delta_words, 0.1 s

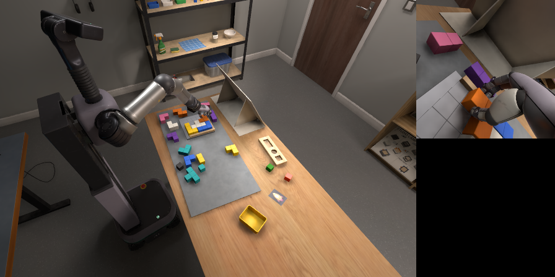R -36 948 997, 1 100 -1, 93 -1 37, 24, tips 13 22 105, 20 58 106, 5 58 105, -8 36 46. Base. Camera 1820, -1 76 65, 100 1 0

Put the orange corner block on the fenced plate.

R right 1 down 3 near 1 tipaway 0 close 15t503526490i498485495m500486495r500501500 B500500500
